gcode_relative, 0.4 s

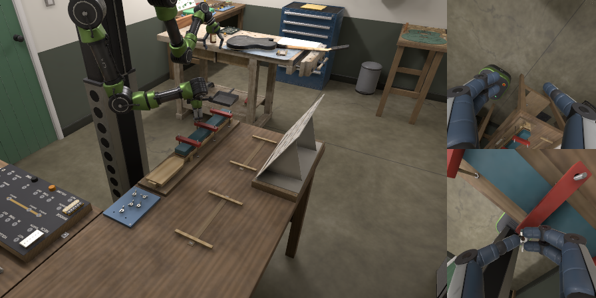R 332 104 977, -6 10 -99, 71 -70 -11, 3, tips 0 -11 129, 12 10 130, -12 10 130. L 79 701 1147, 0 0 -100, 87 50 0, 71, tips 0 45 145, 12 -43 146, -12 -44 146. Base. Camera 1129 -1088 1787, -39 72 -57, 88 48 2

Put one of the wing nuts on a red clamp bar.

T1 G91 G1 X-0.7 Y-0.1 Z-2.1 A0.0 B0.0 C0.0 S0.0
